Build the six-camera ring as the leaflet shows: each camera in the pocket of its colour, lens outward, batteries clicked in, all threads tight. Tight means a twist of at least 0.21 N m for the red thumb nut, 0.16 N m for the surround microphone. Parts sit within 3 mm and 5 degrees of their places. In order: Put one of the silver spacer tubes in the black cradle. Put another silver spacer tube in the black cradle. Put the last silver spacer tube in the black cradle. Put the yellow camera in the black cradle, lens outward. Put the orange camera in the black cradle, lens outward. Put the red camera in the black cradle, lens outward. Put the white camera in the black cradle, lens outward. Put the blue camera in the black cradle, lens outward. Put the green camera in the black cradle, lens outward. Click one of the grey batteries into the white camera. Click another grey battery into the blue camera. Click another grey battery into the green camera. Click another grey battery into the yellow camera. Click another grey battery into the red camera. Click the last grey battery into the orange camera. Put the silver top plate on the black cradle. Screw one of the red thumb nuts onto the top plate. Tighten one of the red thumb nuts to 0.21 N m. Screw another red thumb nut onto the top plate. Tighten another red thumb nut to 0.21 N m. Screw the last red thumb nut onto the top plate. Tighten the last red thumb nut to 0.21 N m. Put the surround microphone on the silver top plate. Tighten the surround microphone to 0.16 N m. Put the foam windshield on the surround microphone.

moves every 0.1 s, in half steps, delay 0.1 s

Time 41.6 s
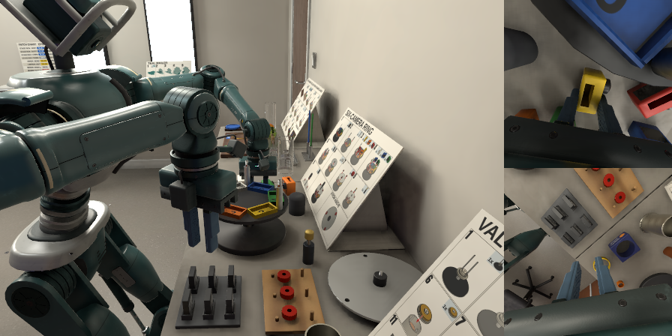C522 R480577366500600500588500452024e427529313 L503618488501600500400501504029e465535547

L500440498500486500500
L498412496500472500500e490452504
L498386492500448502500
L496374486500428502500
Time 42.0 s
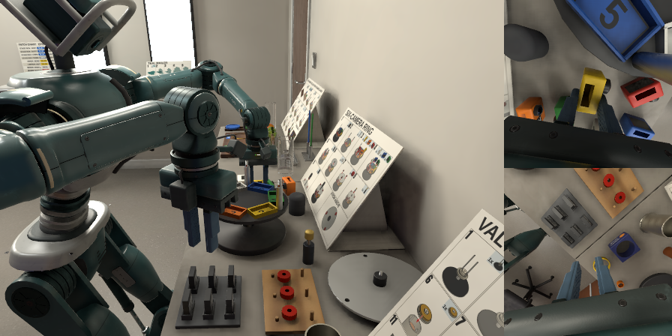C522 R480577366500600500588500452024e427529313 L503607488501600500400501494029e464529548

L490372478500418500500
L484380472500416500500
L475386460500416502500e492432474
L465396445500418502500
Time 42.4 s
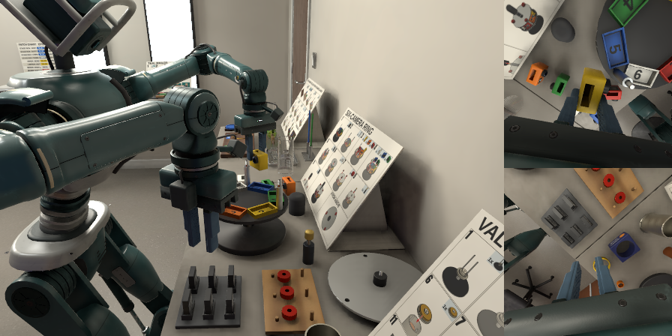C522 R480577366500600500588500452024e428529313 L501581484501600500418501442029e461517547

L461426427502422500500
L463460411500424500500
L476500396500424500500
L490528388500420500500e534476401
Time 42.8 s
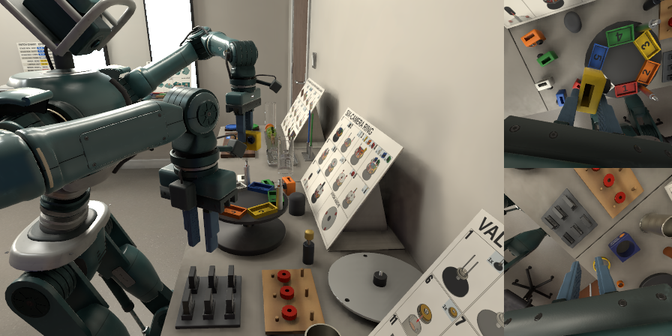C522 R480577366500600500588500452024e428528313 L494565469500600501462501407029e462504537

L508550386500416500500e536490389
L526556392498416500500e534504391
L536560403498424500500
R500500500 L539556413498438498500
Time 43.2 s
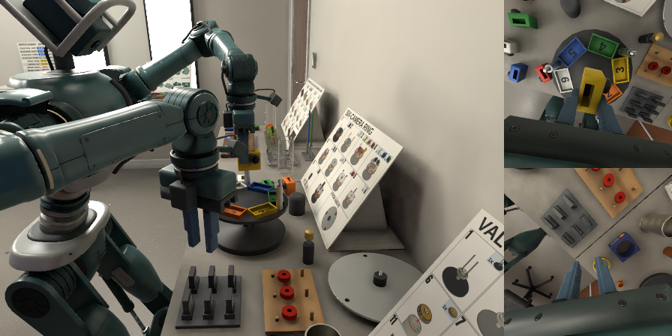C522 R480577366500600500588500452024e428529313 L495573446499600501520501402029e469502515

L535550431498458498500
L529544448498476498500
L518536472500490498500
L508528490
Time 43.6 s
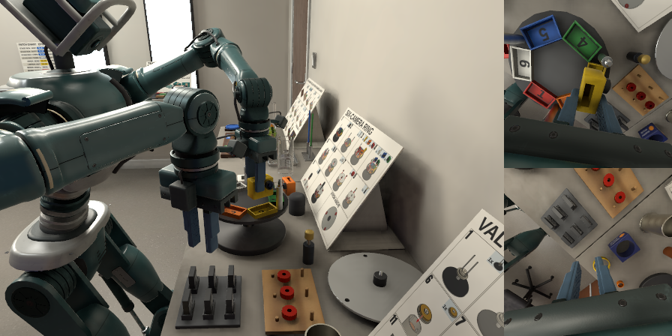C522 R480577366500600500588500452024e427528313 L501584431499600500550501414029e474508498

L502514500
hold
hold
hold
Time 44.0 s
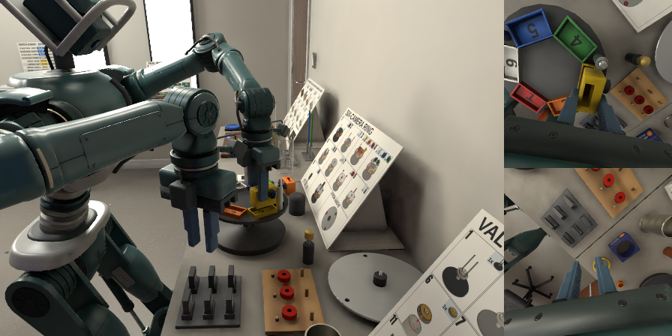C522 R480577366500600500588500452024e427529313 L502587430500600501552500414029e475510496

L498508500
L496516500
L498520502
L500518502
L500516502
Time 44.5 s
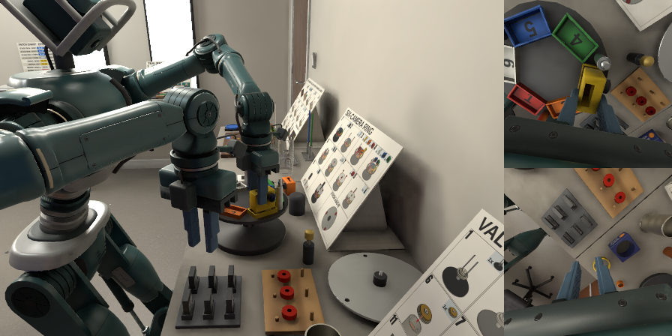C522 R480577366500600500588500452024e427529313 L502590430500600501551500414029e475511496

L500516502
L500510500
hold
hold
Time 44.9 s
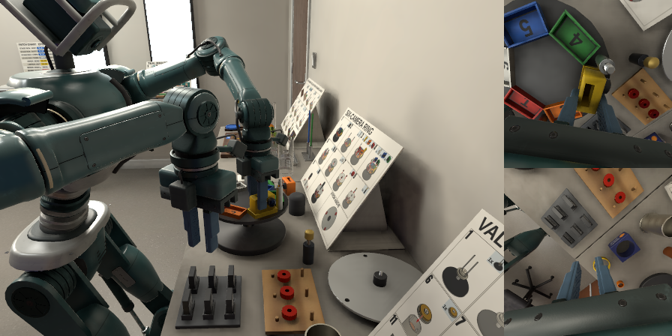C522 R480577366500600500588500452024e427529313 L502593430500600500551500414029e476512496

L500502500500500500515
L500502500500500500509
L500500500
hold
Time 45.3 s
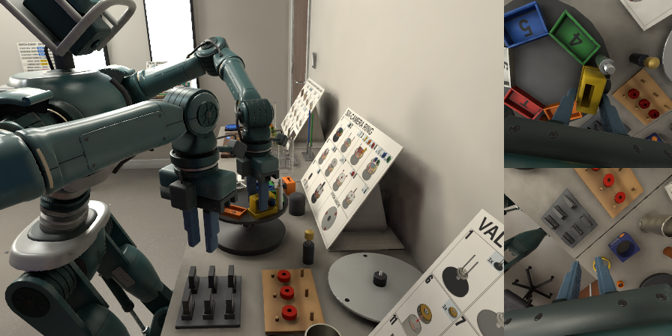C522 R480577366500600500588500452024e427529313 L502593430500600501551501414041e476512496

hold
hold
L500488500
L500472502
L502448508
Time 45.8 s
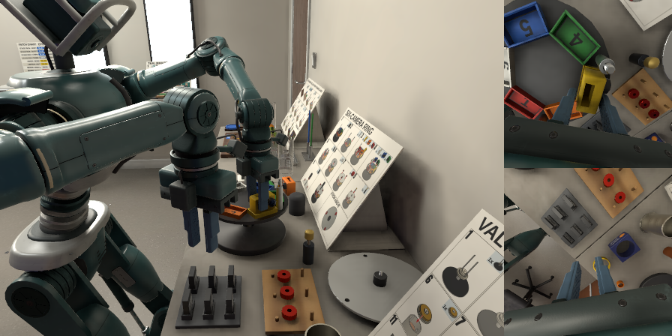C522 R480577366500600500588500452024e427529313 L502592430500600501551501414038e475512496

L508432518500500500504
L517436546
L527456578
L534488605500508500500
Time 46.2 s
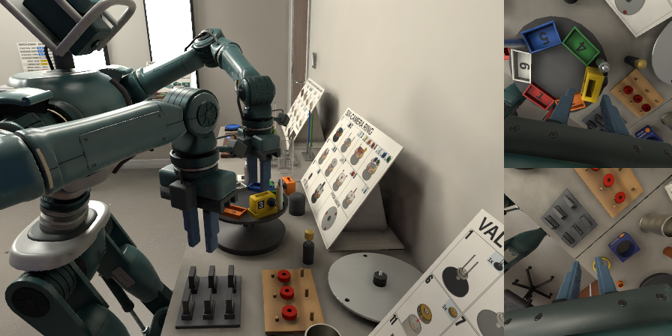C522 R480577366500600500588500452024e427529313 L503580435500600500551500414042e473506501

L538512617500524500500
L534526619500556502500
L532530617500584500500
L532536615500598500500e487536582
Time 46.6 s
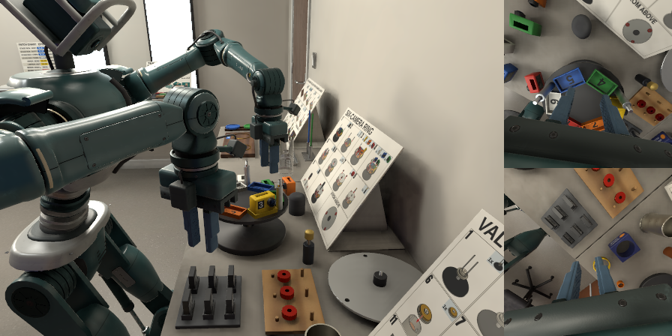C522 R480577366500600500588500452024e427529313 L511581458500600500534500406042e472509520

L536544613502604500500e485540572
L536544609502604500500e485544564
L536544611500604500500e483544560
L536542607500602500500e481540552
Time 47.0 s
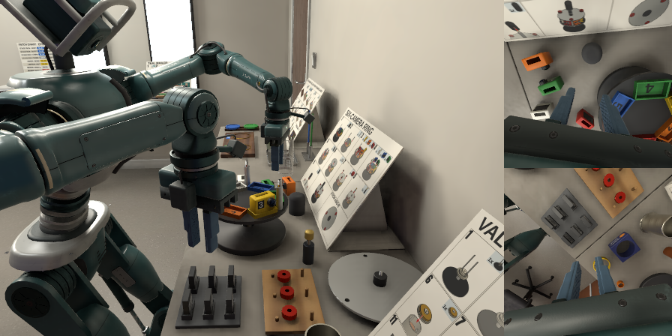C522 R480577366500600500588500452024e427529313 L518589481500600500463500407042e469517536

L536544603500598498500e485540542
L531542591500588498500e489536532
L525538578500572500500
L517536560500550500500
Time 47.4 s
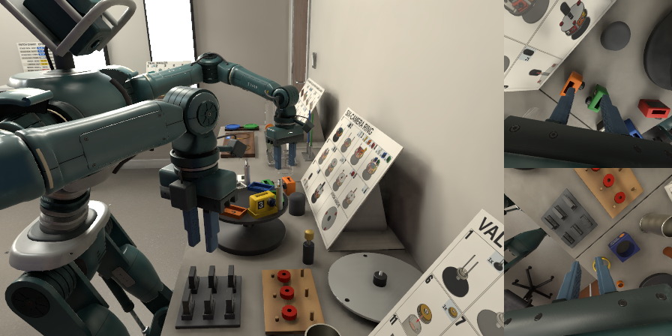C522 R480577366500600500588500452024e427529313 L525598502500600500412500452042e465525545

L513534546502528498500
L508530526502512498500
L502524510500504500500
L500514502
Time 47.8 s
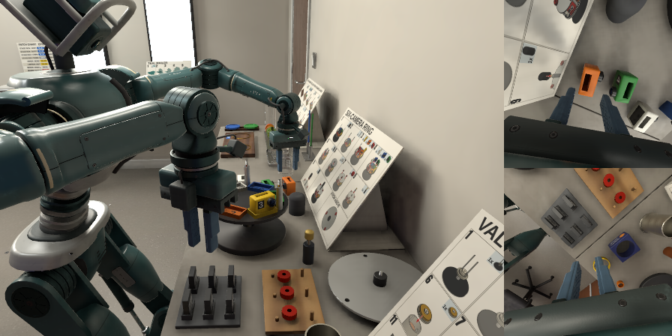C522 R480577366500600500588500452024e427529313 L528605512500600500403500475042e464530548

hold
hold
hold
L500512500
L500526500
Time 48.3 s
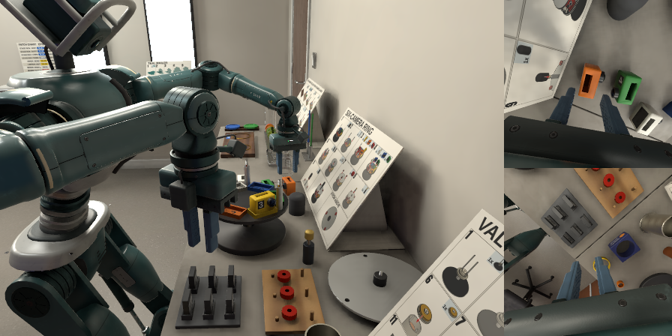C522 R480577366500600500588500452024e427529313 L528607513500600500403500475042e464531548

L500542500
L500548500
L500542500
L502526500
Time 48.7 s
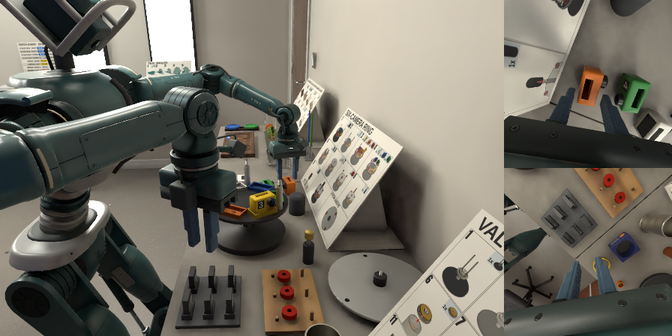C522 R480577366500600500588500452024e427529313 L528614513500600500403500475042e465535547

L502512500
hold
hold
L500500500500502500477
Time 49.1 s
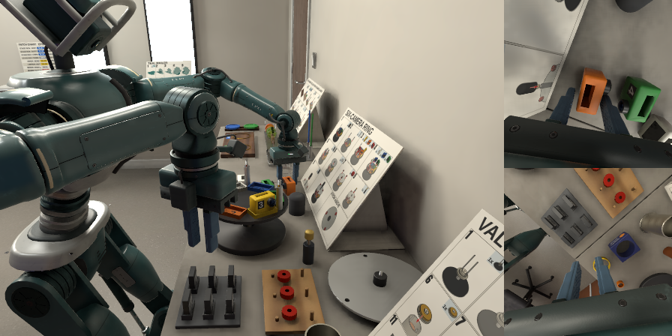C522 R480577366500600500588500452024e427529313 L528618513500600500403500475042e466537546

hold
L500500500500500500500
hold
hold
